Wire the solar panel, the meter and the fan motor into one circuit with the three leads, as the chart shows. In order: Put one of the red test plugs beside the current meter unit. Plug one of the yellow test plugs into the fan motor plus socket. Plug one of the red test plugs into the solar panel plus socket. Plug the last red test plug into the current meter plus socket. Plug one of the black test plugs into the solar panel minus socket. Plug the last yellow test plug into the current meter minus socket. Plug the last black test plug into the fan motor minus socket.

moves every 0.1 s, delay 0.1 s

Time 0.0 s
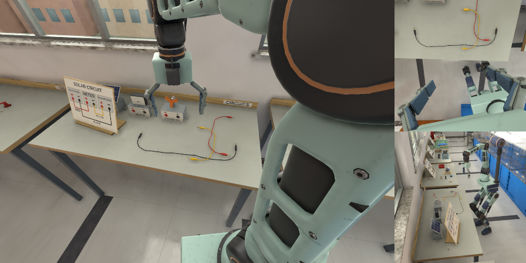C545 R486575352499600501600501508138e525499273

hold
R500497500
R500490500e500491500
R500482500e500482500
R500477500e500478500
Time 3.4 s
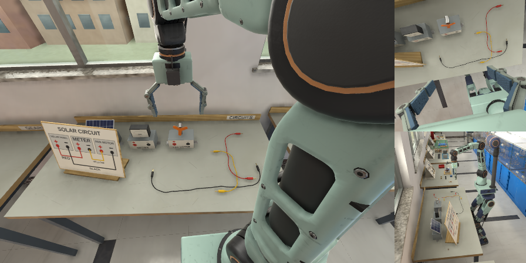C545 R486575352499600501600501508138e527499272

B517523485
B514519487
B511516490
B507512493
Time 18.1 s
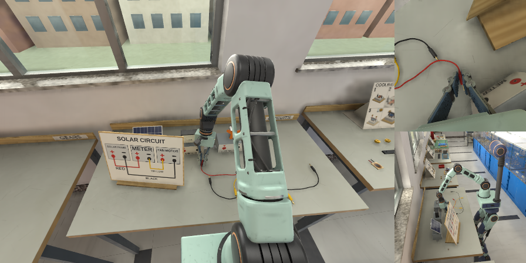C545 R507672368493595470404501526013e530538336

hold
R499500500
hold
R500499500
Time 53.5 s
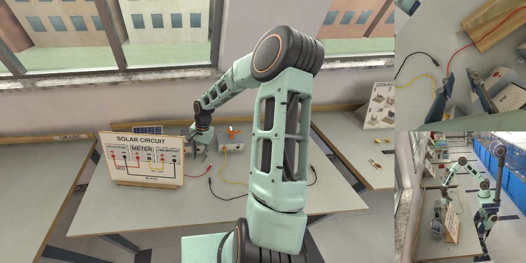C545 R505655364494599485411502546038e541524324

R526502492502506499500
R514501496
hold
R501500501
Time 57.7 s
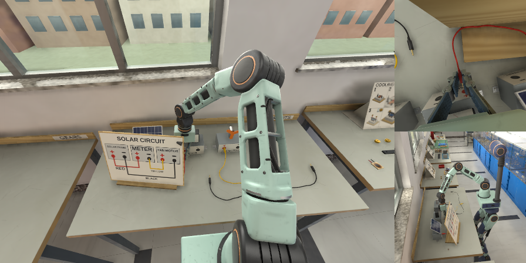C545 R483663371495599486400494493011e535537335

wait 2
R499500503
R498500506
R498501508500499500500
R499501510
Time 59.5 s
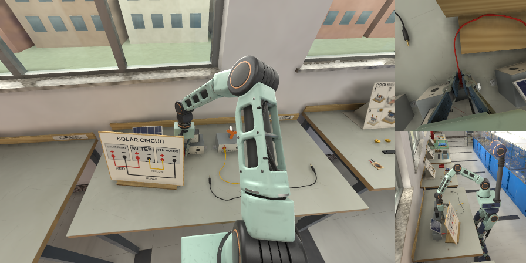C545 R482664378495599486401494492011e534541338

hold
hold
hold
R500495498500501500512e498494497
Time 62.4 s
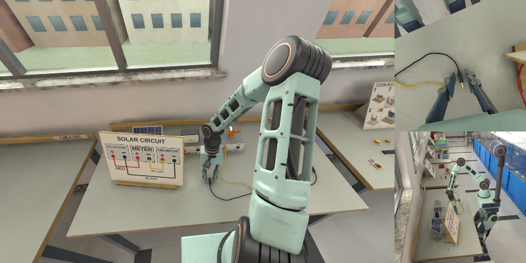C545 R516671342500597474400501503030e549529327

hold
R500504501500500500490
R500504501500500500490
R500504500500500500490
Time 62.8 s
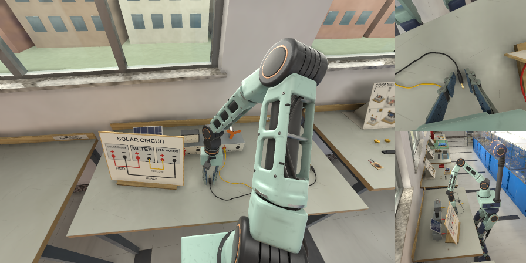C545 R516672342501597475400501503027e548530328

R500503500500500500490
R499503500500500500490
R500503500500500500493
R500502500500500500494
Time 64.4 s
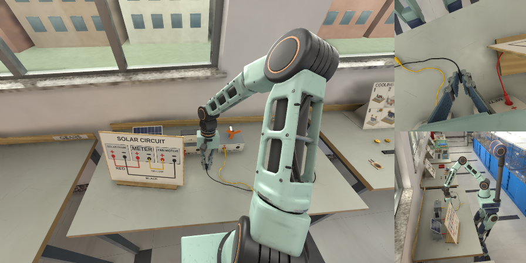C545 R511656355502597474400502500011e548525324

R468486541499497500500
R459488531499497500500
R453490521499497500500
R449494511
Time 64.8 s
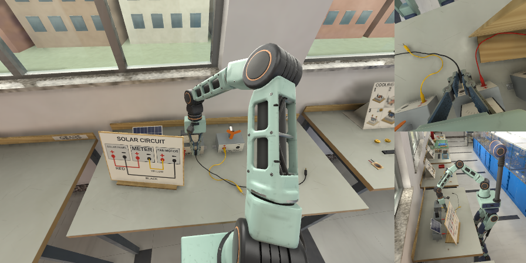C545 R495650371503596472400501495011e541533332

R448498504500499500500
R447500501499499501500
R448501500499499501500
R452504498499499501500
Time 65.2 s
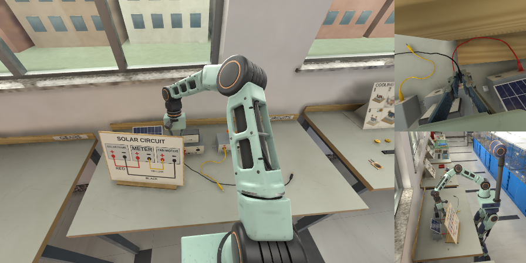C545 R473649373503595470400501493011e527541337

R454506496499500502500
R458510494
R463514493500500503500
R472517494502500503500
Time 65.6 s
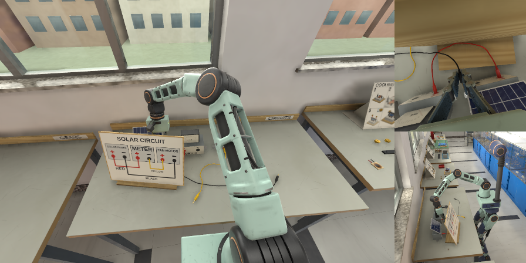C545 R454652371502595469400500492011e515549340

R482520497504501502500
R489521498505501501500
R492521497505500501500
R495515498504500501500
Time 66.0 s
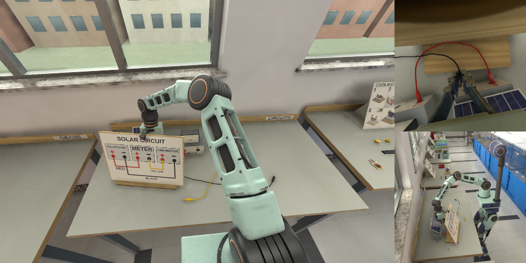C545 R446661369500596473400498493011e509553340

R498507500
R500502500501500500500
R500501500
hold
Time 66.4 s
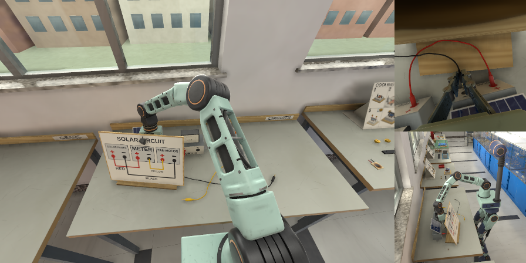C545 R445664368499597476400498493011e508553340

hold
R500499503
R499499506
R499500509
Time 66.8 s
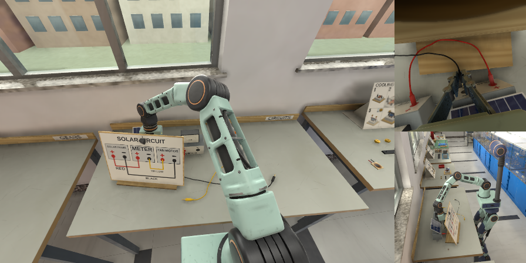C545 R445664369499597477400498493011e508553340

R499501511
R499500513
R498500514
R498500515
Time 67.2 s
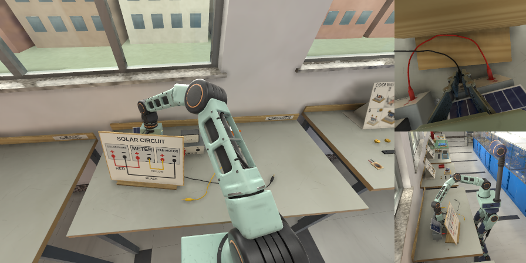C545 R445664374500597476400498493011e507556342

R498500514
hold
hold
R499500504
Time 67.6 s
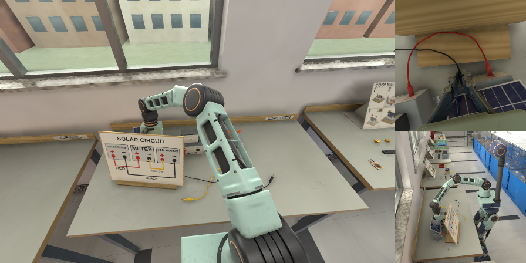C545 R444664376500597474400498493011e505560343

R499501500
R499500499
hold
hold
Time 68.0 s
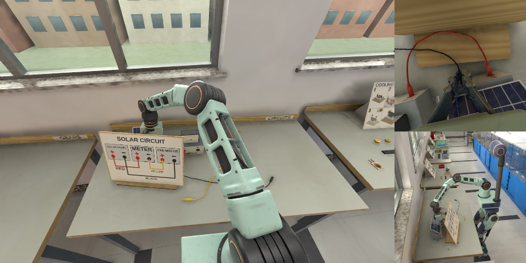C545 R445664375500597476400498493011e506558342

R500500499500500500515
hold
hold
hold
R501499500500500500512
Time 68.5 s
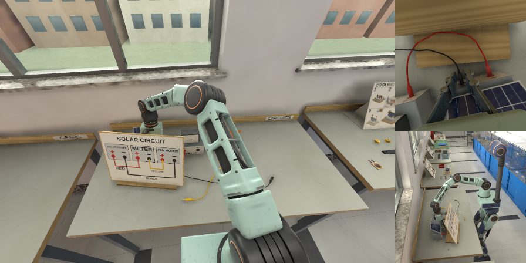C545 R444664375500597476400498493026e506558342

R505490498500502500500
R511481496500505500500
R524482497501510499500
R534490498500515499500
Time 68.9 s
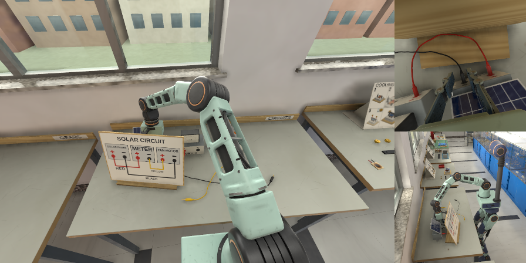C545 R447660374499597476400498497038e509553341

R541495499499518499500
R544498500499518499500
R544498499499518499500
R544496498498518499500
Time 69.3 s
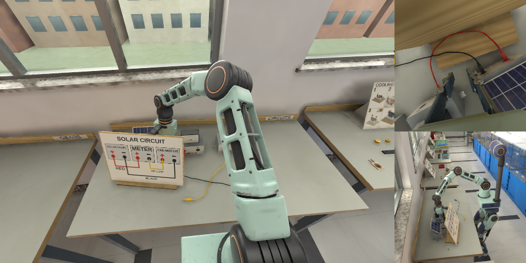C545 R463657374494597478402499521038e522543338

R543496495498517498500
R543498492499517497500
R540499488500518497500
R537499486500518497500e513479482
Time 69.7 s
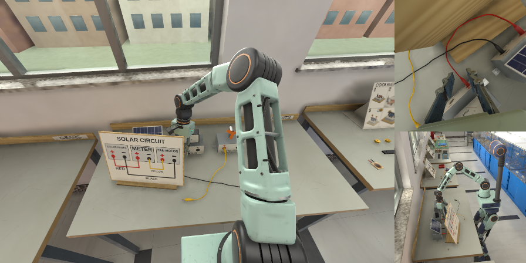C545 R482655372491597478411502546038e534534333

R535499482500518497500
R531499478501517497500
R527499474501517496500
R523499470501518496500
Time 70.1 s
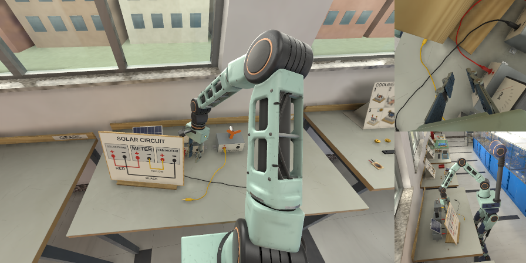C545 R497655365489598482427504569038e539525325

R516499467501517496500
R511499464501518496500
R502499463502517496500
R495500463502517495500
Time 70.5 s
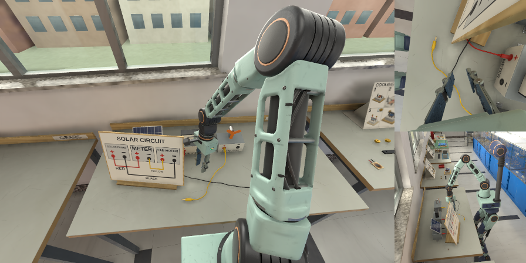C545 R505655351490599488449506586038e538515314

R488500463502517495500
R485501465502517496500
R482501465502518496500
R480501466502518496500
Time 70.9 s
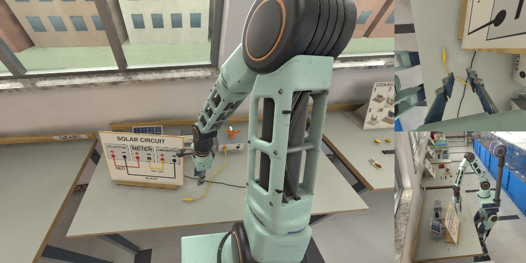C545 R501655335494600494473504596038e529509304

R480501469502516496500
R482501475502514497500
R488501484501509498500
R495501493
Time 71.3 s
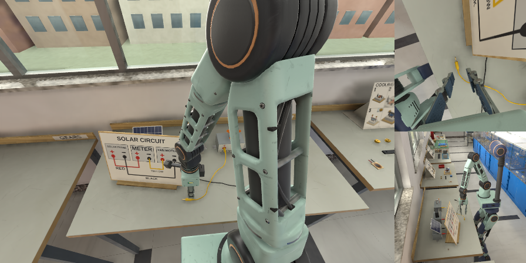C545 R493655322498600499497501600038e517506295

R499500498499501500500
hold
R500500500
hold
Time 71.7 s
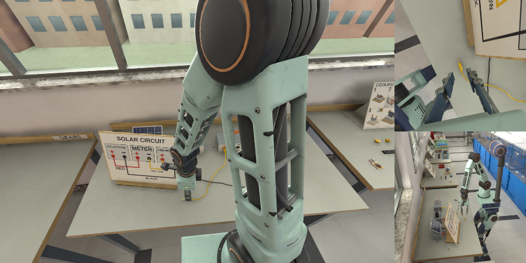C545 R491655320499600499501501600038e515506294

R500502500500500500494
R500513500
R500525501500501500500
R500533502500502500500
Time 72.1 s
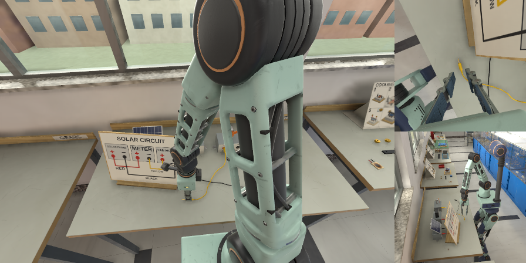C545 R491658321499600499501502600032e514507297

R501533502
R501525500
R501516500
R500507500
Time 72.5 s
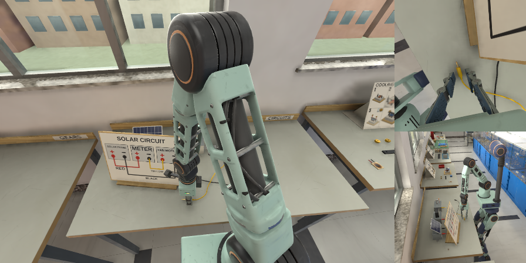C545 R492671321499600498502502600032e504516308

hold
R500503500500500500490
R500503500500500500490
R500503500500500500490
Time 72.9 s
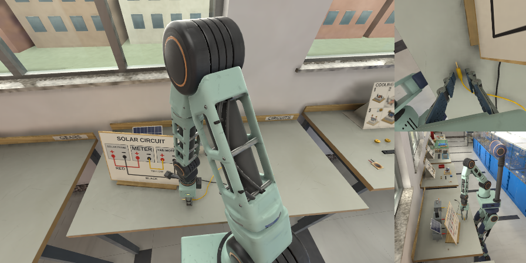C545 R492672321499600499502501600032e503517309

R500503500500500500490
R500502499500500500490
R500502499500500500490
R500502500500500500487
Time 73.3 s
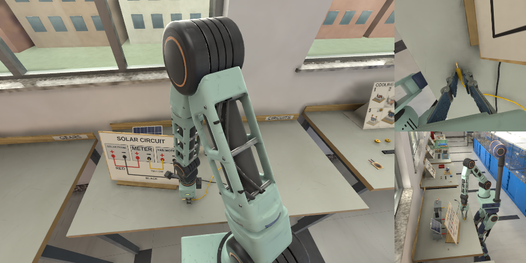C545 R492672321499600499503501600013e503517309

hold
hold
hold
hold
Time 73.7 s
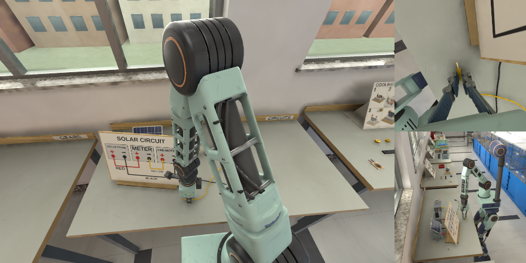C545 R492673321499600499503501600010e503518309

hold
R500489500500505500500
R501477502500510500500
R505473506500514500500
R508477512499517500500
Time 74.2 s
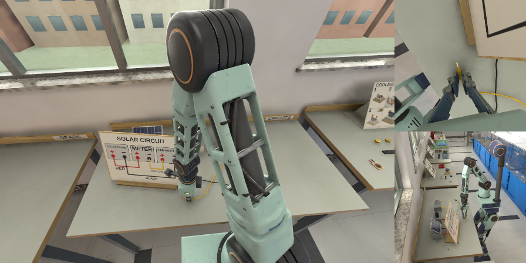C545 R492668321499600499510501599010e506514305

R510484518499518500500
R511489520500518500500
R511492521500518500500
R512494522500518500500
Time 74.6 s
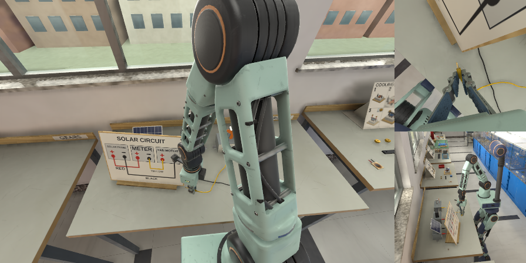C545 R496660328498600499536502593010e514509301

R513497524501518500500
R514499524501519500500
R513501524500518500500
R512502525500518500500
